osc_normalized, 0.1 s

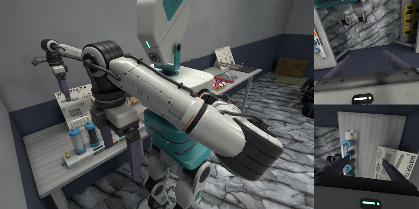R 373 -492 1138, 0 0 -100, -8 -100 0, 128. L 406 170 1186, 0 0 -100, 0 100 0, 128. Base. Camera 540 476 1516, -57 -66 -48, -75 66 -2

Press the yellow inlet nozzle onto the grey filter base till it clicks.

done
